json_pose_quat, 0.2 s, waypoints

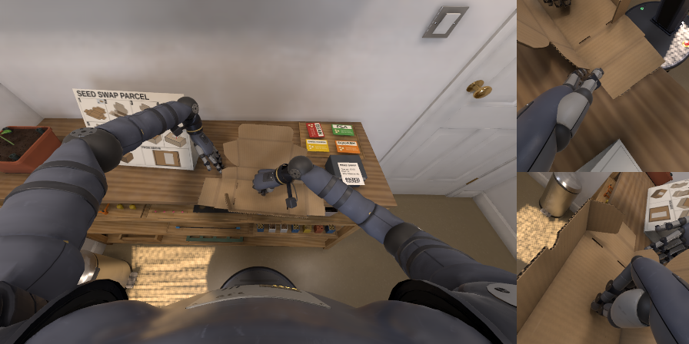R 450 -19 836, 12 -1 -99, 12 99 0, 0, tips 11 46 123, 20 44 123, 3 52 125, -13 51 122, -28 53 110. L 570 253 871, -16 51 -84, 26 85 47, 31, tips 55 -104 74, 27 -149 89, 4 -151 105, -18 -145 97, -40 -123 85. Base. Head 0 56. Camera 119 0 1468, 56 0 -83, 0 -100 0
{"right": {"position": [0.450, -0.019, 0.836], "rotation": [0.059, 0.059, 0.997, -0.001], "gripper": 0.000, "thumb": [0.011, 0.046, 0.123], "index": [0.020, 0.044, 0.123], "middle": [0.003, 0.052, 0.125], "ring": [-0.013, 0.051, 0.122], "little": [-0.028, 0.053, 0.110]}, "left": {"position": [0.570, 0.253, 0.871], "rotation": [0.112, -0.105, -0.954, -0.257], "gripper": 0.031, "thumb": [0.055, -0.104, 0.074], "index": [0.027, -0.149, 0.089], "middle": [0.004, -0.151, 0.105], "ring": [-0.018, -0.145, 0.097], "little": [-0.040, -0.123, 0.085]}, "base": [0.000, 0.000, 0.000], "head": [0.001, 0.976]}

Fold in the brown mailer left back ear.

{"right": {"position": [0.448, -0.019, 0.824], "rotation": [0.051, 0.057, 0.997, -0.004], "thumb": [0.016, 0.056, 0.119], "middle": [0.005, 0.048, 0.124]}, "left": {"position": [0.571, 0.254, 0.878], "rotation": [0.122, -0.090, -0.948, -0.279], "gripper": 0.032, "index": [0.028, -0.151, 0.087], "middle": [0.004, -0.154, 0.101]}}
